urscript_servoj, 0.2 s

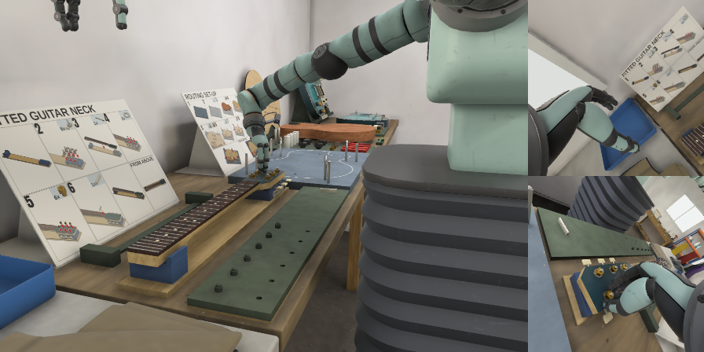R joints 67 37 -123 14 -46 111 1, 487 -366 58, 0 1 -100, -48 88 1, 14, tips 13 25 105, 20 52 106, 6 53 105. L joints 78 76 -54 110 102 -95 82, 502 255 389, 0 0 -100, -100 0 0, 70, tips 12 2 105, 18 -80 105, 3 -81 105. Torso joints 383. Base. Camera 77 774 329, 32 -92 -24, -94 -33 0
servoj([1.1707, 0.6408, -2.1478, 0.2462, -0.8110, 1.9460, 0.0163]) # right
rq_move(209) # right
set_thumb([0.013, 0.025, 0.105]) # right
set_index([0.020, 0.052, 0.106]) # right
set_middle([0.006, 0.053, 0.105]) # right
servoj([1.3582, 1.3205, -0.9452, 1.9225, 1.7749, -1.6507, 1.4301]) # left
rq_move(34) # left
set_thumb([0.012, 0.002, 0.105]) # left
set_index([0.018, -0.080, 0.105]) # left
set_middle([0.003, -0.081, 0.105]) # left
set_torso([0.383])
set_base([0.000, 0.000, 0.0000])

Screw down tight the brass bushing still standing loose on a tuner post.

servoj([1.1611, 0.6176, -2.1945, 0.2051, -0.7755, 1.9677, -0.0012]) # right
rq_move(235) # right
set_thumb([0.013, 0.030, 0.105]) # right
set_index([0.020, 0.047, 0.106]) # right
set_middle([0.006, 0.048, 0.105]) # right
servoj([1.3553, 1.3192, -0.9459, 1.9221, 1.7714, -1.6484, 1.4293]) # left
set_index([0.017, -0.080, 0.105]) # left
set_torso([0.384])
set_base([0.000, 0.000, 0.0001])
